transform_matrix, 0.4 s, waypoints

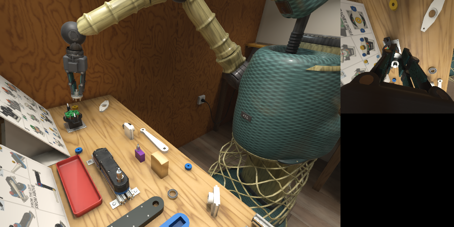R 882 -349 167, 13 -4 -99, -96 23 -13, 19. Base. Camera 814 501 485, -37 -79 -49, -92 40 4
matrix: -0.229 -0.965 0.129 0.882 -0.973 0.226 -0.040 -0.349 0.009 -0.135 -0.991 0.167; gripper: 0.019
base: 0.000 0.000 0.000

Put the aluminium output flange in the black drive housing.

matrix: -0.217 -0.976 0.003 0.919 -0.976 0.217 -0.009 -0.335 0.008 -0.005 -1.000 0.128; gripper: 0.000
base: 0.000 0.000 -0.001
